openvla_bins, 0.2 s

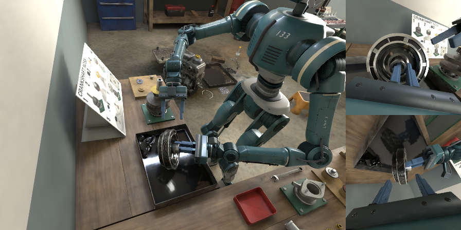R -2 5 749, -4 100 -8, 99 2 -16, 64. L 17 127 742, -99 -9 11, 14 -69 71, 14. Base. Camera 699, 11 -71 -70

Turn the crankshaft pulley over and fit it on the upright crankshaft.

128 128 128 128 128 128 148 129 128 128 128 128 129 0 128 128 128
